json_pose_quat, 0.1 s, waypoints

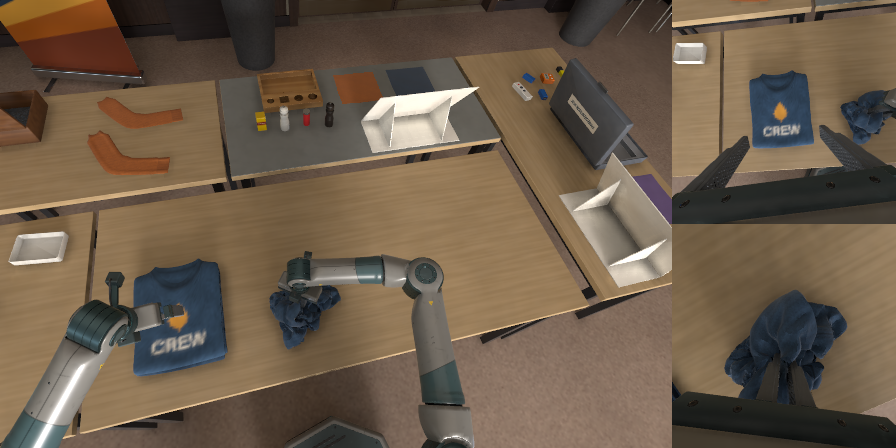R 633 -128 63, 0 0 -100, -76 -65 0, 13. L 664 251 361, 30 -5 -95, -17 -99 0, 128. Base. Camera 281 13 1253, 41 -28 -86, -46 -89 7
{"right": {"position": [0.633, -0.128, 0.063], "rotation": [0.001, -0.908, 0.419, 0.000], "gripper": 0.013}, "left": {"position": [0.664, 0.251, 0.361], "rotation": [0.013, 0.984, -0.085, 0.156], "gripper": 0.128}, "base": [0.000, 0.000, 0.000]}

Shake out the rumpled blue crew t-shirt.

{"right": {"position": [0.633, -0.129, 0.070], "rotation": [0.000, -0.908, 0.420, 0.000], "gripper": 0.007}, "left": {"position": [0.664, 0.251, 0.369], "rotation": [0.013, 0.985, -0.084, 0.151]}}
